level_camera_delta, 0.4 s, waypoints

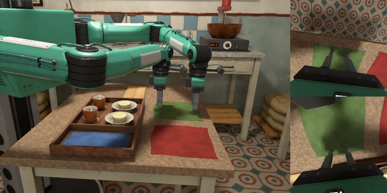R 65 340 883, 0 100 0, -11 0 -99, 40. L 208 342 866, 0 100 0, -11 0 -99, 40. Base. Camera 373, 0 34 94, 100 -1 0

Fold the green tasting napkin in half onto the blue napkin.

R498518497 L499517498 B500500500
